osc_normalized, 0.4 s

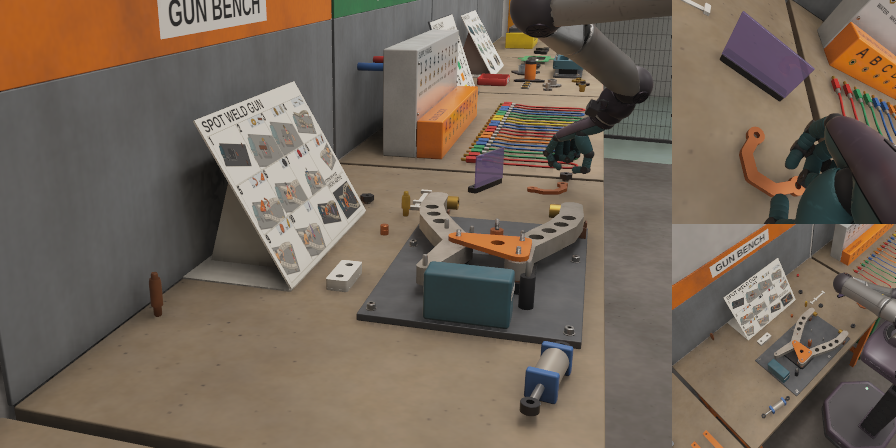R 346 -337 46, 3 -2 -100, 89 -46 4, 14, tips 17 26 106, 17 68 107, 6 44 74, -10 40 66, -21 39 60. Base. Camera 294 1368 487, 31 -90 -32, -95 -32 -1

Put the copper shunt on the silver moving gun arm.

[0.002, -0.001, -0.007, 0.000, 0.000, 0.000, 0.70, 0.000, 0.000, 0.000, 0.000, 0.000, 0.000, 0.000, 0.000, 0.000, 0.000, 0.000, 0.000, 0.000, 0.000, 0.000, 0.000, 0.000, 0.000]
